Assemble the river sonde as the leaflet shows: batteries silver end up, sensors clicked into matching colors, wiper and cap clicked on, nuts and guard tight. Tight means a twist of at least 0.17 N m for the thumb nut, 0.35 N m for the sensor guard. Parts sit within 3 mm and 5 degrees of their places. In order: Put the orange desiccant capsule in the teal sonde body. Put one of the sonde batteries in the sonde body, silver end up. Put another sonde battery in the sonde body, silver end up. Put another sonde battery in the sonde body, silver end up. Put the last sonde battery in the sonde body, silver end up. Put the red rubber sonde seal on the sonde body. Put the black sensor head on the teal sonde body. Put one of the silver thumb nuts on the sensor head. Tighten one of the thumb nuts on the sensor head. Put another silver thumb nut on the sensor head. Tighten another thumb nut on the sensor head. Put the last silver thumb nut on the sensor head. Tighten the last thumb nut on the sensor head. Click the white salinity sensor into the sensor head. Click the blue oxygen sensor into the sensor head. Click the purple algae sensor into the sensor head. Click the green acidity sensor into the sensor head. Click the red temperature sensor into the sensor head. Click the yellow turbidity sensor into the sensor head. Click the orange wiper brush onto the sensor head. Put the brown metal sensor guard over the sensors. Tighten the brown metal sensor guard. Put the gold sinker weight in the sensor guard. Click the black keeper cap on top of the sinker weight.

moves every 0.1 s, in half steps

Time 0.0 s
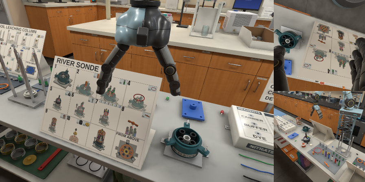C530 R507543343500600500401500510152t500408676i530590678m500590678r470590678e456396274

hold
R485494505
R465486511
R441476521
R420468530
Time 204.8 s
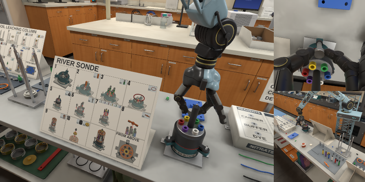C530 R559583372500600500596500471019t500478675i530604673m500520677r470604672e479433347

R500498500500584500500
R498498499498576499500i500505497r500497501
R498498499498546499500
R500498500500516500500r500497501
Rr500496502
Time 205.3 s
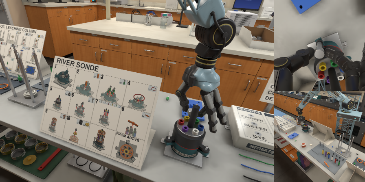C530 R559583372500600500568500427019t500478675i530607671m500520677r470598675e475435354

hold
Rt500509497m500486495r500498501
R498498499500500500500t500502499m500496499r500501499
Rt500499500m500501500r500502499
hold
Rt500499500
Rt500499500m500500499
Rt500498500m500502500
Rt500498500m500502500
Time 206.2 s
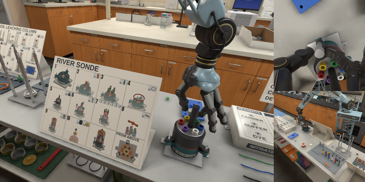C530 R558583372500600500568500427024t500475675i530608671m500523678r470597675e475435354

R500500500500492500500m500501500
R500500500500462500500i500507495m500501500r500511494
R500498500500432500500t500499500m500501500r500517490
R500498500500416500500i500513490r500516490
R500500500500414500500t500499500i500510492m500501500r500515489
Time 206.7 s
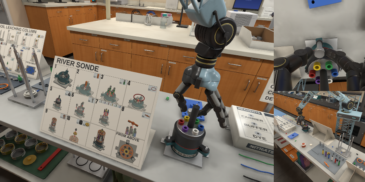C530 R559583372500600500592500461028t500473675i530615666m500525678r470612667e478433349

R500500500500414500500i500509492r500511491
R500498500500416500500i500505495r500508493
R500498500500416500500
R498500499499424502500r500502498
R499500497499452502500
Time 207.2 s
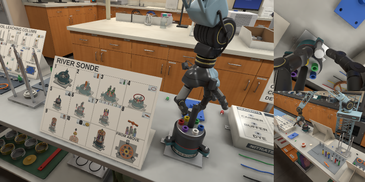C530 R559583373500600499594500535029t500473675i530624657m500525678r470624657e483431340

R500500500i500501499
Rr500501500
hold
Rt500501500m500498500
Rt500505500m500495500
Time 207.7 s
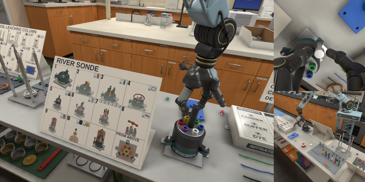C530 R559583373500600499591501542029t500473675i530625657m500525678r470625656e484431339

Rt500508500m500492500
Rt500504500m500496500
Rt500499500m500499500
Rt500504498i500498503m500492497r500498502
Rt500510497i500495505m500484494r500494505
Rt500513496i500493506m500480492r500491508
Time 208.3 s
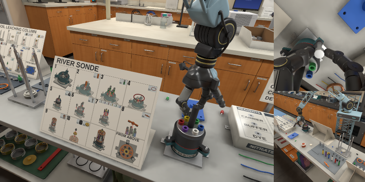C530 R559583373500600499591501542020t500477675i530624658m500520678r470624658e484431339

R498500499500508500500i500492506r500492506
R498500499500538500500t500513495i500492506m500480492r500492506
R498500499500568500500i500492506r500492506
R500500500500584500500i500492505r500492505
R500498500501586498500t500512496i500492505r500492505
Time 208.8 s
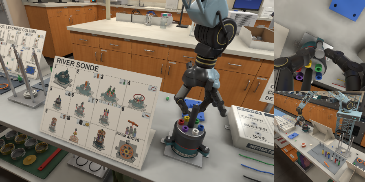C530 R559583372499600499600501502018t500478675i530610668m500520678r470609669e481432344

R498498499501586498500i500492505
R498500499500586500500i500492505r500494503
R500500500500586500500i500492504m500479492r500495503
R500500500500578500500r500495502
R498500499500546500500i500496502r500496502
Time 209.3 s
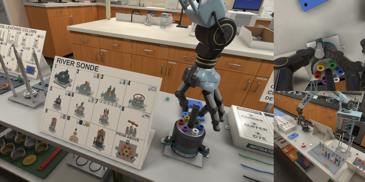C530 R559583372500600500573500432018t500478675i530598675m500520678r470600674e476435353

R498500499500516500500i500496501r500497501
Ri500497501r500496502
hold
Rt500508497m500485495r500498501
Rt500502499m500496499r500501499
Rt500499500m500501500r500502499
hold
R500500500t500499500
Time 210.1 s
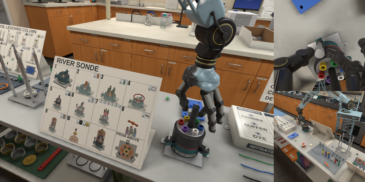C530 R558583372500600500568500427022t500477675i530595676m500522678r470597675e475435354

Rt500499500m500500499
Rt500496500m500503500
Rt500496500m500503500
Rt500497500i500502499r500502499
Ri500514493r500514492
R500500500500492500500i500517491r500517490
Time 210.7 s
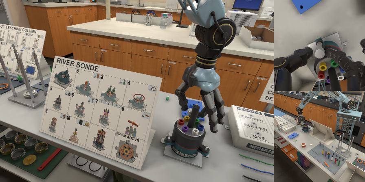C530 R559583372500600500568500427029t500473676i530603672m500525678r470605671e475435354

R500500500500462500500i500520488r500516490
R500500500500432500500i500515489r500514490
R500498500500416500500i500512491r500510492
R498498499500414500500i500507494
R498500499500414500500r500503497
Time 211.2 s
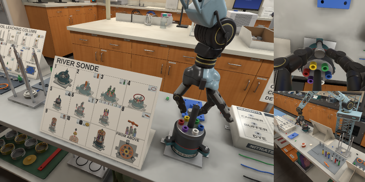C530 R559583372500600500597500476029t500473676i530624658m500525678r470623659e479433347

R501500498500416500500i500501499r500502498
R501498498500416500500i500504496
R500498500500422500500
R498500499499452502500
Ri500503497
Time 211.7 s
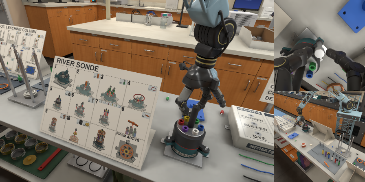C530 R559583372500600499590500543029t500473676i530622660m500525678r470624657e484431339

hold
Ri500503497
Rt500501500m500498500
Rt500505500m500495500
Rt500508500
Rt500504500m500495500
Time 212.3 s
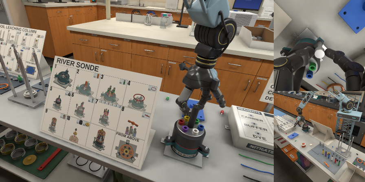C530 R559583372500600499591501542022t500477676i530621660m500522679r470624657e484431339

Rt500499500m500498499
Rt500504498i500502498m500490496r500497502
Rt500510496i500498501m500483493r500493506
Rt500513495i500495504m500479492r500492506
R500498500501508498500i500494505r500492506
R500498500501538498500i500495503r500492506
R500498500500568500500i500496502r500492505
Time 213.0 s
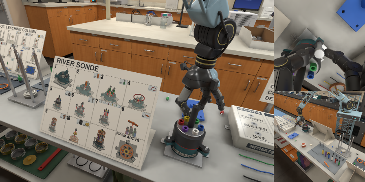C530 R559583372500600500593500537019t500478675i530612667m500520677r470615664e483431340

R500498500500584500500i500496502r500492505
R499498502500586500500i500492505r500492505
R500498500500586500500i500492505r500492505
R500498500500586500500i500493504r500492505
R500498500500584500500r500491504
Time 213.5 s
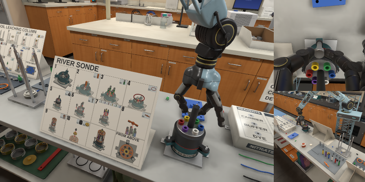C530 R559583372499600500593500463019t500478675i530602673m500520677r470603672e478434350

R500498500498576499500
R500498500498546499500i500497501m500481493r500496502
R500498500500516500500
hold
Ri500497501
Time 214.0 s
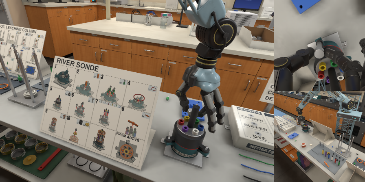C530 R559583372499600500568500427019t500478675i530597675m500520678r470595676e475436354

Rt500509497i500498501m500487495
Rt500502499i500501500m500496499
Rt500499500m500501500
hold
Rt500499500
Rm500500499
Rt500497500m500502500
hold
Rm500502500
Ri500513492m500502500r500515492
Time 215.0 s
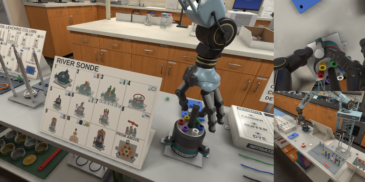C530 R559583372499600500568500427027t500473675i530598675m500524678r470595676e475436354

R500500500500494500500i500516490r500519489
R498500499500462500500i500516490r500519489
R498500499500432500500i500514490r500516489
R500500500500416500500i500511491r500511491
R500500500500414500500i500508493r500507494
